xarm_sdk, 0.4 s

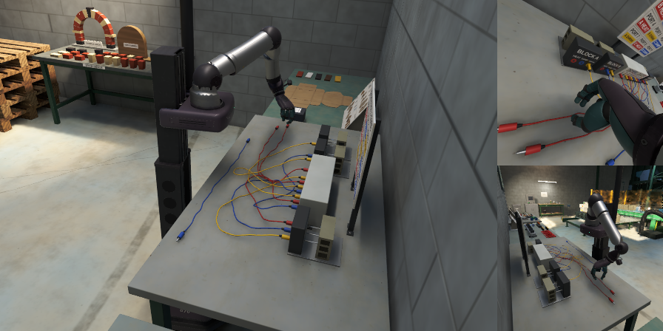R 388 434 94, 0 -1 -100, 73 -68 0, 24, tips 15 27 124, 23 66 125, 6 66 126, -10 40 66, -21 39 60. Base. Camera 379 -1368 855, -9 86 -51, 99 13 5
arm.set_servo_cartesian([388.4, 434.3, 94.3, 179.7, 0.3, 47.2])
arm.set_gripper_position(214)
arm.move_thumb(14.8, 27.1, 124.2)
arm.move_index(23.3, 66.4, 125.4)
arm.move_middle(6.2, 66.2, 125.6)
arm.move_ring(-9.6, 40.3, 65.7)
arm.move_little(-21.2, 38.8, 59.8)
base.move(0.0, 0.0, 0.0)

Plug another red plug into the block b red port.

arm.set_servo_cartesian([339.3, 504.6, 62.4, 179.8, -0.1, 75.1])
arm.move_thumb(14.9, 27.2, 124.2)
arm.move_index(23.3, 66.3, 125.4)
arm.move_middle(6.2, 66.9, 125.8)
arm.move_ring(-9.6, 40.3, 66.0)
arm.move_little(-20.7, 38.9, 59.2)
base.move(0.2, 0.0, 0.0)
